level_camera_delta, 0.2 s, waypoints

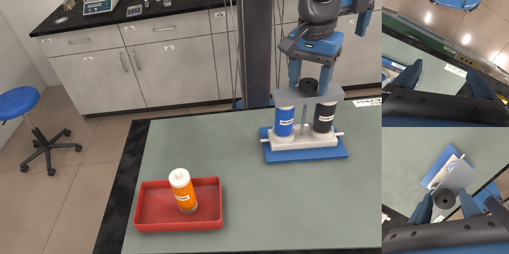R 203 391 526, -1 100 -1, -75 0 66, 56. L 362 398 738, 0 100 0, 97 0 24, 94. Camera 594, -11 67 74, 99 17 0

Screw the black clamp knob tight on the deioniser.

R500500500500454500500 L500500500
